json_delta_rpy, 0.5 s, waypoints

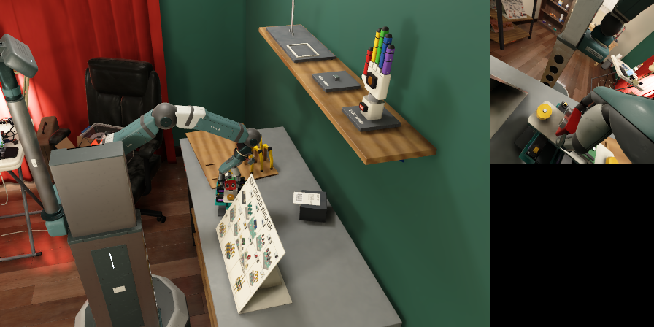R -3 -518 124, -14 -8 -99, 25 96 -12, 25, tips 16 19 125, 14 73 125, 7 45 63. Base. Camera -1399 -200 1258, 79 -22 -58, -26 -96 0

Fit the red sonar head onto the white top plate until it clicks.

{"arm": {"position": {"x": -1.2, "y": -0.4, "z": -9.3}, "rotation": {"roll": -0.6, "pitch": 0.3, "yaw": -1.0}, "grip": 0.10, "thumb": {"thumb_x": 3.2, "thumb_y": 33.9, "thumb_z": -11.0}, "index": {"index_x": 5.5, "index_y": -31.9, "index_z": -10.8}}, "base": {"forward": 0.1, "left": 0.0, "turn_left": 0.0}}
